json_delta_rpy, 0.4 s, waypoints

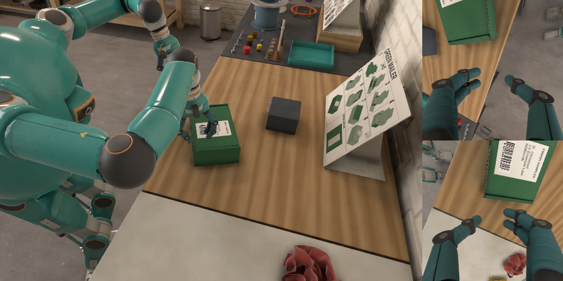R 487 -135 160, 14 0 -99, 97 20 14, 38, tips 0 -28 145, 12 27 146, -12 27 147. L 450 193 169, 30 -6 -95, -93 18 -31, 42, tips 0 30 145, 12 -29 146, -12 -29 146. Base. Camera 423 -755 742, 12 71 -70, 99 -15 1

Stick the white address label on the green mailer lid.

{"right": {"position": {"x": -25.2, "y": -61.9, "z": 14.8}, "rotation": {"roll": -0.9, "pitch": -1.3, "yaw": 5.8}, "grip": 0.34, "thumb": {"thumb_x": 0.0, "thumb_y": -2.0, "thumb_z": 0.0}, "index": {"index_x": 0.0, "index_y": 2.0, "index_z": 0.0}, "middle": {"middle_x": 0.0, "middle_y": 2.7, "middle_z": 0.0}}, "left": {"position": {"x": 0.0, "y": -0.3, "z": 0.1}, "rotation": {"roll": 0.1, "pitch": 0.0, "yaw": 0.0}, "thumb": {"thumb_x": 0.0, "thumb_y": 0.0, "thumb_z": -0.1}, "index": {"index_x": 0.0, "index_y": -0.1, "index_z": -0.1}, "middle": {"middle_x": 0.0, "middle_y": -0.1, "middle_z": -0.1}}, "base": {"forward": 0.1, "left": 0.0, "turn_left": 0.0}}
